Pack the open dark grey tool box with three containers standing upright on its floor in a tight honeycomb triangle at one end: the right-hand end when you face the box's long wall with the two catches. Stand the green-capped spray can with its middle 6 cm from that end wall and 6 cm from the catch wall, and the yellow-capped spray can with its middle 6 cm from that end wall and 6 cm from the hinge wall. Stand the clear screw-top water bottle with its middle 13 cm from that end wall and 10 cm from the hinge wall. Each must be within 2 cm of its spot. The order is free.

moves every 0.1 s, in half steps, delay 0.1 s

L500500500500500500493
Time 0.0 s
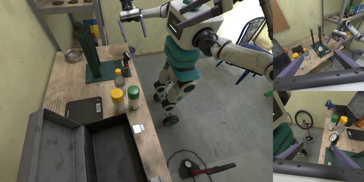C553 R499611442528567431405507469128e502613543 L545559391421556525527495596128e625570324

L495506491
L485516478499500498485
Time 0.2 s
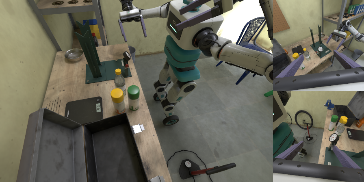C553 R499611442528567431405507469128e502613543 L545559390421556525527495596128e624570323

L472530459499498498500
L459544443499496496478
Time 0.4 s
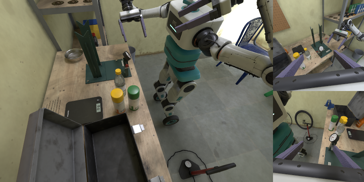C553 R499611442528567431405507469128e502613543 L542562386422557525527495596113e620575321

L453554430498494494500
L451558426495492493500
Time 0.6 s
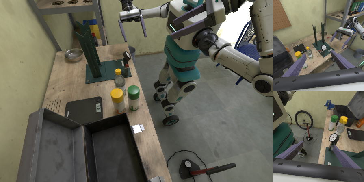C553 R499611442528567431405507469128e502613543 L536568379422559523525495597106e614583318

L450560429495492493500
L451564431495490493500
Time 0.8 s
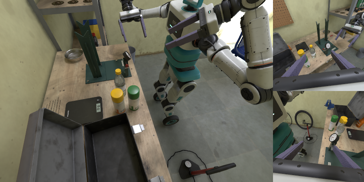C553 R499611442528567431405507469128e502613543 L531575371423561520523496597106e606591316

L452568433495490491500
L453570436495490491500
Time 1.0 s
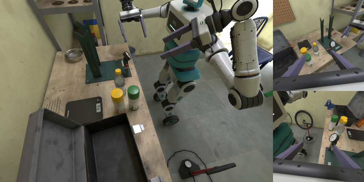C553 R499611442528567431405507469128e502613543 L525582364425564517519497598106e601600316

L454574440495490491500e483564511
L454578445495490491500e502556512
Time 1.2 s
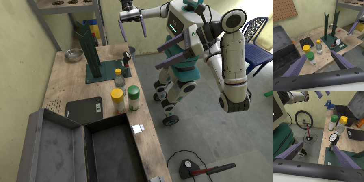C553 R499611442528567431405507469128e502613543 L520590357426566514516498599106e598608317

L454582451495490493500e510552515
L455584455496490495500
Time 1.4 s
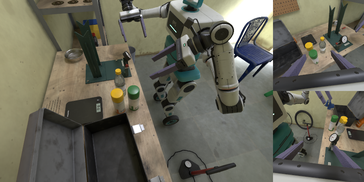C553 R499611442528567431405507469128e502613543 L515600352428569511513498599106e599614319

L456582463496492495500
L456578474498494494500
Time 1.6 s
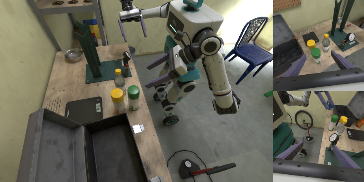C553 R499611442528567431405507469128e502613543 L510609348429570508510499599106e599620321

L464564484
L473546491
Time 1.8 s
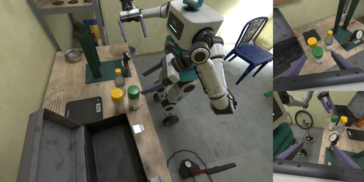C553 R499611442528567431405507469128e502613543 L505616346430571507509499600106e600624323

L486526497498498501500
L496510500
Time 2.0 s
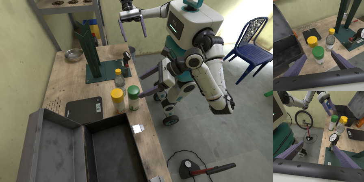C553 R499611442528567431405507469128e502613543 L504620346430571506509500600106e600625324

hold
hold
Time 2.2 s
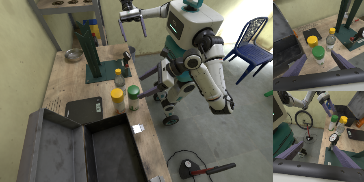C553 R499611442528567431405507469128e502613543 L504620346430571506508500600106e600625324

L489516500
L477536500
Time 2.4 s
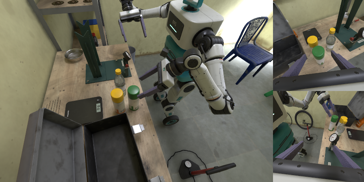C553 R499611442528567431405507469128e502613543 L503621346430571506508500600106e600626324

L465558502
L458570503
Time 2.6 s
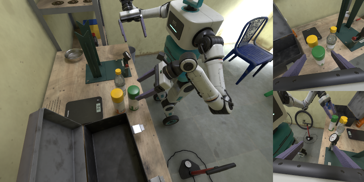C553 R499611442528567431405507469128e502613543 L499627346430571506508500600106e600628325

L460564502
L468554501500500500480
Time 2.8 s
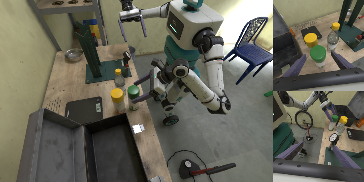C553 R499611442528567431405507469128e502613543 L494635346430571506508500600106e600631327

L477538502
L484526502
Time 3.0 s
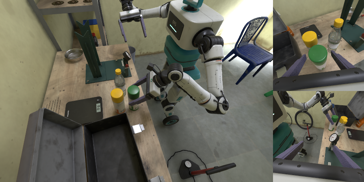C553 R499611442528567431405507469128e502613543 L492640346430572506509500600106e600633328

L492514501
hold
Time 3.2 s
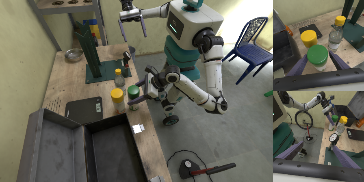C553 R499611442528567431405507469128e502613543 L490641347430571506509500600086e599633328

L500500500
L500498500500500500466
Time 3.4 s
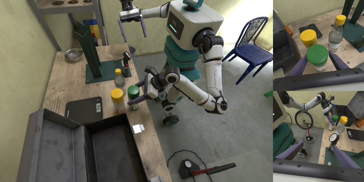C553 R499611442528567431405507469128e502613543 L490641347430571506509500600086e599633328

hold
hold
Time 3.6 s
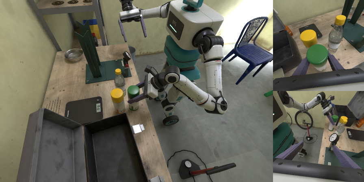C553 R499611442528567431405507469128e502613543 L490641347430571506509500600065e599633328

hold
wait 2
L500480496
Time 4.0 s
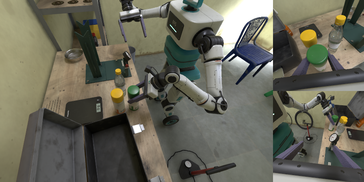C553 R499611442528567431405507469128e502613543 L490641347430571506509500600065e599633328

L501458491
L503432484500496500500
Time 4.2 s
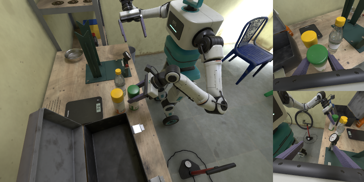C553 R499611442528567431405507469128e502613543 L491637346431572506509500600065e598631327

L504412477499490503500
L503404467499482503500e465450475
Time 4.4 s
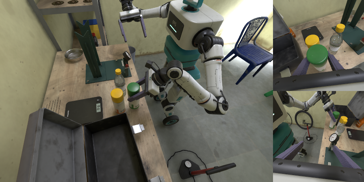C553 R499611442528567431405507469128e502613543 L491628343430571503505500600065e595626324

L502404459500476500500e461446476
L498408448500472500500
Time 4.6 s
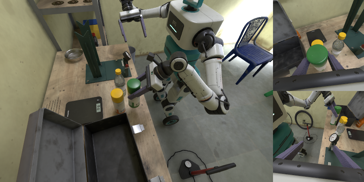C553 R499611442528567431405507469128e502613543 L491617339430572497496500600065e590620321

L492412439501470502500
L482422430499468503500
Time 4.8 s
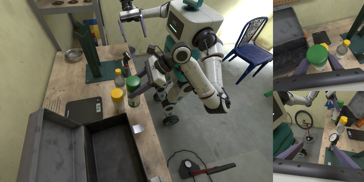C553 R499611442528567431405507469128e502613543 L490608332431572489484500599065e586613319

L471432423499468503500
L461448418499468503500e452456498
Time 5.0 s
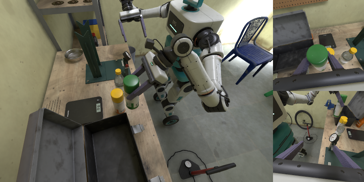C553 R499611442528567431405507469128e502613543 L487601323433572480472500596065e579608319

L455464414499470503500
L451486414499474503500
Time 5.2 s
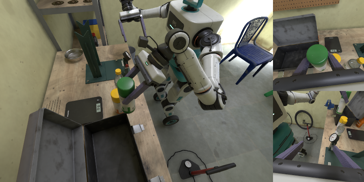C553 R499611442528567431405507469128e502613543 L482597313436572473461500592065e574604319

L449508421499478503500
L459532436499484503500
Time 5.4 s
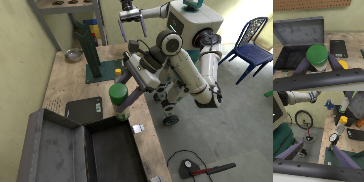C553 R499611442528567431405507469128e502613543 L477598304439572467453500588065e570603320

L470546454499492503500
L482548475
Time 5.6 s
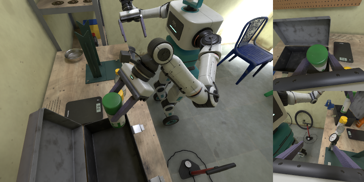C553 R499611442528567431405507469128e502613543 L473603299439571465450500586065e570605321

L492538490
L497520499500500500500
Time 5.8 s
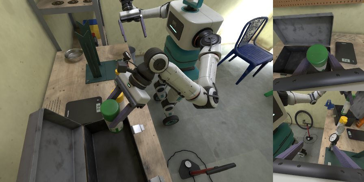C553 R499611442528567431405507469128e502613543 L472608298439571465450500586065e572607321

hold
hold
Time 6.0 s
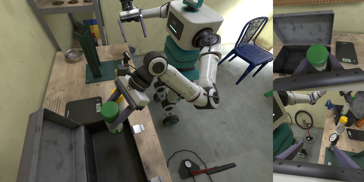C553 R499611442528567431405507469128e502613543 L472608298440571465449500586065e572607321

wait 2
L501518502
L501540502
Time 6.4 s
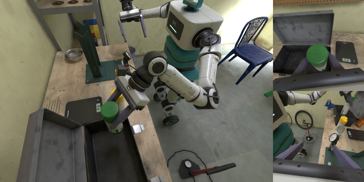C553 R499611442528567431405507469128e502613543 L472609298439571465449500586065e572608321

L500568500
L500586500
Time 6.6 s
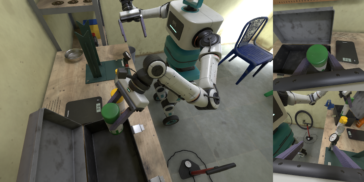C553 R499611442528567431405507469128e502613543 L472615298439571465449500586065e576610320

L501592502
L502584499
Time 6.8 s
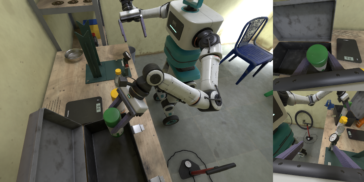C553 R499611442528567431405507469128e502613543 L472625298439571465449500586065e580614320

L503564501
L503542501
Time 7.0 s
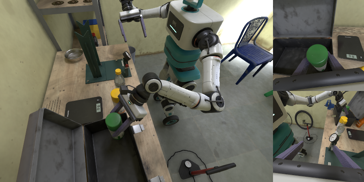C553 R499611442528567431405507469128e502613543 L472635298439571465449500586065e583616320

L503526501
L500518500
